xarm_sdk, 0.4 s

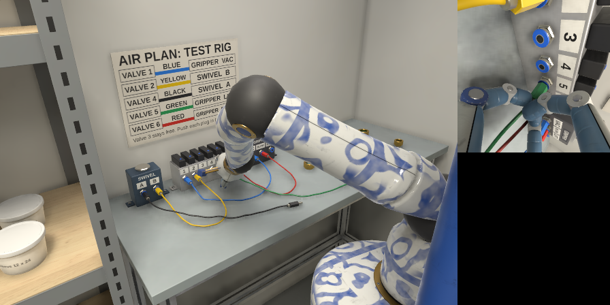R 661 145 44, 83 -14 -54, 42 -49 77, 3, tips 0 -11 131, -5 -2 118, -10 7 131. Base. Camera -224 462 532, 85 -32 -41, -37 -93 -5
arm.set_servo_cartesian([661.0, 145.4, 43.8, 125.4, -20.2, 66.3])
arm.set_gripper_position(18)
arm.move_thumb(0.0, -11.4, 130.7)
arm.move_index(-4.6, -2.2, 118.3)
arm.move_middle(-9.9, 7.0, 130.8)
base.move(0.0, 0.0, 0.0)

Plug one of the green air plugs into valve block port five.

arm.set_servo_cartesian([663.3, 147.9, 45.2, 125.1, -20.5, 66.7])
arm.set_gripper_position(0)
arm.move_thumb(0.0, 1.8, 123.7)
arm.move_index(-4.5, -2.6, 123.5)
arm.move_middle(7.3, -4.4, 118.2)
